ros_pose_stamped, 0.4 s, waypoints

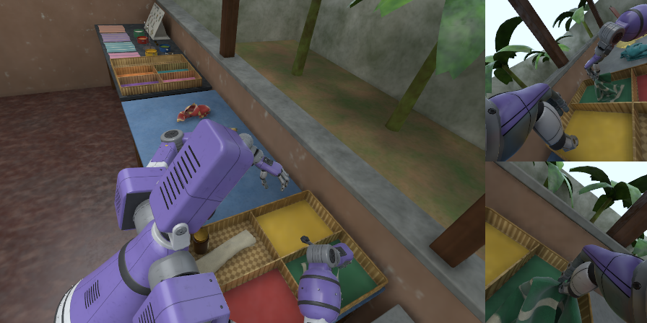R 644 -160 138, 24 0 -97, 97 1 24, 0, tips 15 38 125, 24 52 126, 4 53 126, -13 47 121. L 555 167 242, 21 -22 -95, -67 68 -31, 50, tips 15 -14 124, 21 -79 125, 4 -80 125, -13 -80 122. Base. Camera 25 -405 1025, 40 64 -66, 89 -45 11
right_pose: {position: {x: 0.6442, y: -0.1604, z: 0.1383}, orientation: {x: 0.700, y: 0.704, z: 0.084, w: 0.084}}
right_gripper: {position: 0.0000}
right_thumb: {thumb_x: 0.0155, thumb_y: 0.0377, thumb_z: 0.1255}
right_index: {index_x: 0.0235, index_y: 0.0519, index_z: 0.1262}
right_middle: {middle_x: 0.0043, middle_y: 0.0527, middle_z: 0.1262}
right_ring: {ring_x: -0.0129, ring_y: 0.0472, ring_z: 0.1214}
left_pose: {position: {x: 0.5545, y: 0.1672, z: 0.2422}, orientation: {x: -0.376, y: 0.913, z: -0.145, w: 0.057}}
left_gripper: {position: 0.0500}
left_thumb: {thumb_x: 0.0150, thumb_y: -0.0142, thumb_z: 0.1243}
left_index: {index_x: 0.0212, index_y: -0.0789, index_z: 0.1254}
left_middle: {middle_x: 0.0040, middle_y: -0.0796, middle_z: 0.1254}
left_ring: {ring_x: -0.0127, ring_y: -0.0800, ring_z: 0.1216}
base: {forward: 0.0000, left: 0.0000, turn_left: 0.000}

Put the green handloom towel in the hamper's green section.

right_pose: {position: {x: 0.7237, y: -0.1607, z: 0.0567}, orientation: {x: 0.705, y: 0.705, z: 0.056, w: 0.057}}
right_thumb: {thumb_x: 0.0178, thumb_y: 0.0631, thumb_z: 0.1154}
right_index: {index_x: 0.0203, index_y: 0.0386, index_z: 0.1207}
right_middle: {middle_x: 0.0041, middle_y: 0.0452, middle_z: 0.1219}
right_ring: {ring_x: -0.0128, ring_y: 0.0474, ring_z: 0.1211}
left_pose: {position: {x: 0.5545, y: 0.1670, z: 0.2423}, orientation: {x: -0.376, y: 0.913, z: -0.145, w: 0.057}}
left_gripper: {position: 0.0499}
left_thumb: {thumb_x: 0.0150, thumb_y: -0.0141, thumb_z: 0.1243}
left_index: {index_x: 0.0213, index_y: -0.0791, index_z: 0.1254}
left_middle: {middle_x: 0.0039, middle_y: -0.0802, middle_z: 0.1253}
left_ring: {ring_x: -0.0127, ring_y: -0.0795, ring_z: 0.1216}
